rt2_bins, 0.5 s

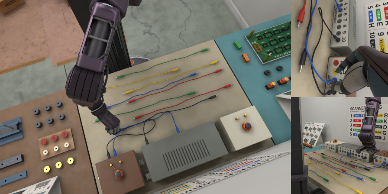R 79 -523 90, -4 -56 -83, 99 -11 3, 9, tips 12 24 105, 13 55 105, 6 36 63, -8 34 56, -18 33 50. Base. Camera 299 -653 965, -12 34 -93, 98 21 -5

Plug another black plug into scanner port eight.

0 127 136 123 134 128 68 226 128 128 128 128 128 128 128 128 128 128 128 128 128 128 128 128 128 128
